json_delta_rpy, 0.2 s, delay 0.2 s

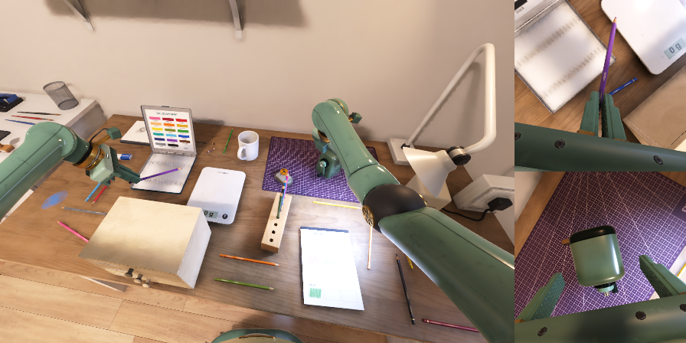R 655 -255 106, 22 -31 -93, -82 -58 0, 104. L 534 374 126, 21 -36 -91, -87 -50 0, 6. Base. Head 0 50. Camera 141 0 626, 64 0 -77, 0 -100 0

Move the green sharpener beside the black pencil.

{"right": {"position": {"x": 0.5, "y": -0.8, "z": -2.4}}, "left": {"grip": 0.00}}
